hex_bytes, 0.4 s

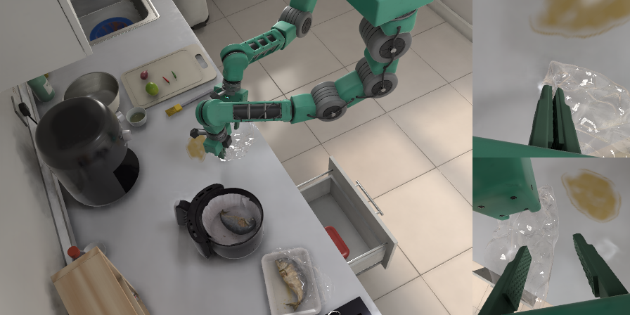R -191 1297 1047, -21 88 -42, -90 0 44, 60. L -216 1356 951, 0 100 0, 44 0 90, 2. Base. Camera 2280, -10 82 57, 99 12 0

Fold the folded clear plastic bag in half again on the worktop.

8008008008008008006D58037FE7F3800800800F4F800800800
